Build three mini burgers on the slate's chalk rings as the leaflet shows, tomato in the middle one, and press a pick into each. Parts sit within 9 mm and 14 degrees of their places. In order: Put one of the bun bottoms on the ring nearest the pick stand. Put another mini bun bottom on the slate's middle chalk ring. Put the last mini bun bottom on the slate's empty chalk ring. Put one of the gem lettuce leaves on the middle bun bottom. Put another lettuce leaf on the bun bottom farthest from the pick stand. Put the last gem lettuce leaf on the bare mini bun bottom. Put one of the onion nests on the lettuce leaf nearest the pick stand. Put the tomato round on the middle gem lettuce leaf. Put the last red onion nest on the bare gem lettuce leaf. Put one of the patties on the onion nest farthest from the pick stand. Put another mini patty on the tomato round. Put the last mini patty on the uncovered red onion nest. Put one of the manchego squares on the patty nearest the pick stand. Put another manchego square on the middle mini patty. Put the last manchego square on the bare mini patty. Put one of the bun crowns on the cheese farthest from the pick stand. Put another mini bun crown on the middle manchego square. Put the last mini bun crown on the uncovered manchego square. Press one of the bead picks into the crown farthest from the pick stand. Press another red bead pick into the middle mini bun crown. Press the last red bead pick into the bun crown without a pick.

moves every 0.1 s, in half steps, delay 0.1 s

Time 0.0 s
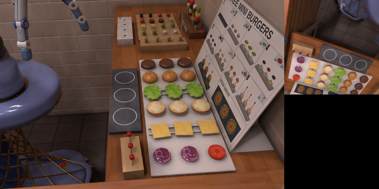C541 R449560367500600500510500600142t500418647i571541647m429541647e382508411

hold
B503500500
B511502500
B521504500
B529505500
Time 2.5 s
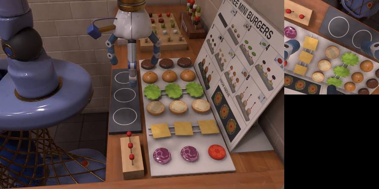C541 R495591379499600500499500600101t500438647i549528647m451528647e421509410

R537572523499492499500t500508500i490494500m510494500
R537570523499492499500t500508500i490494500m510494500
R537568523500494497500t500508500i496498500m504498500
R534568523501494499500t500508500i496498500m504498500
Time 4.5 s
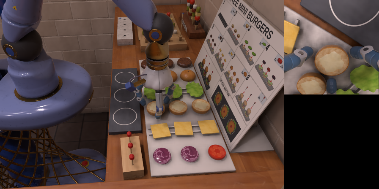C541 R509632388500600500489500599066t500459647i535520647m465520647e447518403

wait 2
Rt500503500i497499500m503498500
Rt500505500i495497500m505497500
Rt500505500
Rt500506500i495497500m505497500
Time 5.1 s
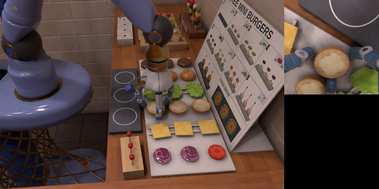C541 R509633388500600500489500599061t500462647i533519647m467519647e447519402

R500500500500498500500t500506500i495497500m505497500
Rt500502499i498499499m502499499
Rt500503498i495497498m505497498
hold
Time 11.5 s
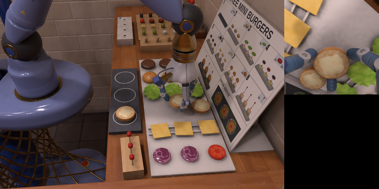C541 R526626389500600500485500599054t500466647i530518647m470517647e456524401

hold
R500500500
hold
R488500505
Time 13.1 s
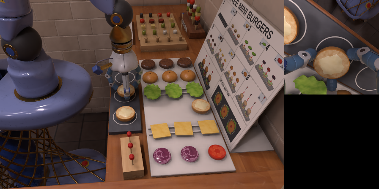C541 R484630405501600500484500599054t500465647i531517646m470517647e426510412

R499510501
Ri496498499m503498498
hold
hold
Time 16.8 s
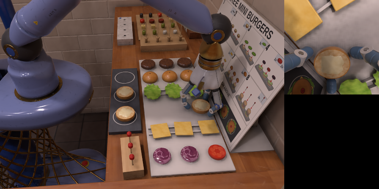C541 R544634390500600500449500586065t500459647i535520646m464520647e470538398

hold
Rt500505500i496498500m505498500
Rt500505500i496498500m504497500
Rt500505500i496498500m504497500
Rt500501500i499499500m501499500
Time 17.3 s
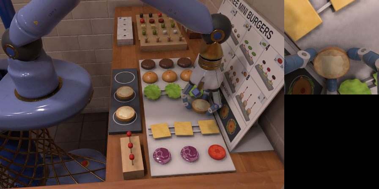C541 R544633390500600500449500586055t500465647i531518647m470518647e470537398

Rt500503499i496497499m505497499
Rm505497498
R500494500
R500482500
R500468500
R500454500
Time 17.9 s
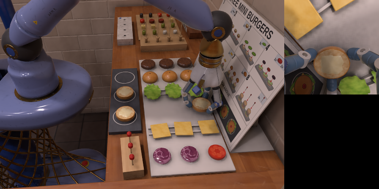C541 R544631390500600500449500586054t500465647i531518647m470517646e469537398

R497460500
R497482500
hold
hold
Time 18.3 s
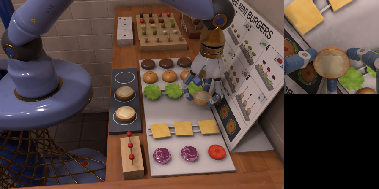C541 R544624390500600500449500586054t500465647i531518647m470517646e467534399

hold
R478500514500510500500
R454500530500520500500
R437500540500528500500
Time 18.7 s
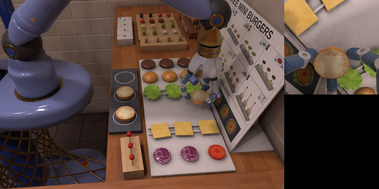C541 R539625393501600500455500589054t500465647i531518647m470517646e464530401

R431500546500532500500
R427500547501534501500t500504499m503498500
R425500548501534501500
R427502547500534503500
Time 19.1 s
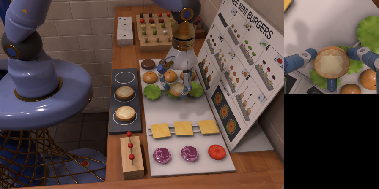C541 R523625404501600500480500598054t500465647i531518647m470518647e452521407

R428502548500534503500
R428502548501532501500
R427500547501532501500
R427500547501534501500
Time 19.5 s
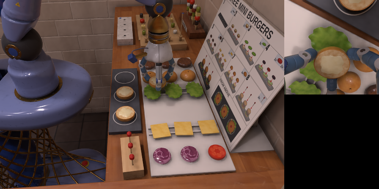C541 R509626413501600500502500600054t500466647i531518647m470518647e444516412

R427502547501534501500
R428502548501534501500
R428502548501534501500
R432508544500530503500
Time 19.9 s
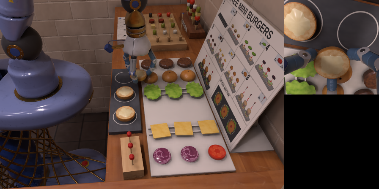C541 R492626424501600500528500596054t500466647i531518647m470518647e431511416

R443516538500528503500
R465524524501520501500
R485528511501510501500
R497520503501504501500
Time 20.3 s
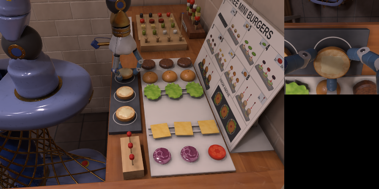C541 R482631431501600499546500589054t500466647i531518647m470518647e426510418

hold
hold
hold
hold
hold
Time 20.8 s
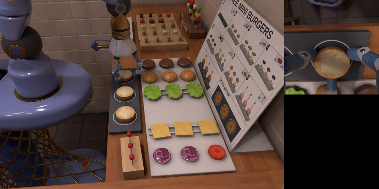C541 R482632431500600500546500589054t500466647i531518647m470518647e427510418

Rt500502499i498499499m502499499
R500502500t500499500i500499500m501500500
Ri501500500m499500500
R500498500500502500500t500498500i502501500m498501500
R501480499500504500500t500498500m498501500
R504464496500510500500t500497500i503502500m497502500
R513470488500522500500t500492500i507504500m493504500
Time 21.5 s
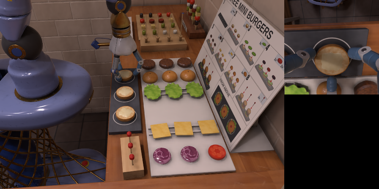C541 R482628430501600500550500587060t500462647i533519647m468519647e424509418

R527484479500530500500t500492500m493504500
R534494472501534501500
R536496471500536500500
R534498472500536500500
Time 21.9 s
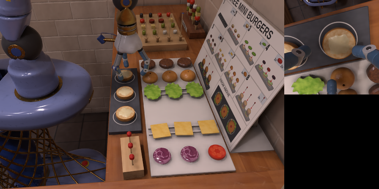C541 R489626425500600500570500571074t500455647i539522647m461523647e427510417

R534496472500536500500
R534496472500536500500
R534498472499536499500
R534498472499538499500
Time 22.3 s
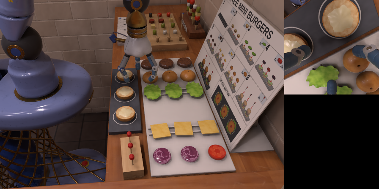C541 R496625419500600500586500552074t500455647i539522647m461523647e432511416

R534496472500536500500
R534496472500536500500
R534498472499536499500
R534498472499536499500
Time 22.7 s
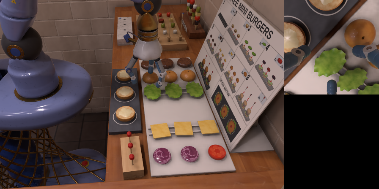C541 R503624413499600500597501525074t500455647i539522647m461523647e437513415

R530496473500534500500
R518498484500520500500
R506500495
hold
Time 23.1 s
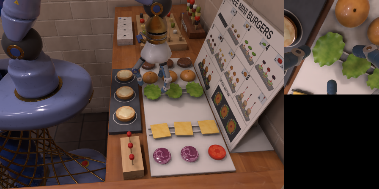C541 R509624409499600500600501506074t500455647i539522647m461523647e442515415

hold
R499524501499496499500
R498544504500492500500
R500542503
R500528500
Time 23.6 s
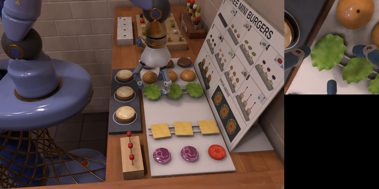C541 R509629409499600500600501509074t500455647i539522647m461523647e445516415

R497516500
R500506500
hold
R500500500
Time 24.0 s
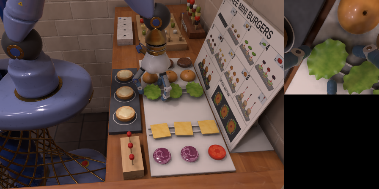C541 R509633409500600500600500509074t500455647i539522647m461523647e447517415

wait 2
Rt500505500i496498500m504497500
hold
Rt500505500i496498500m504497500
Rt500505500i496498500m505497500
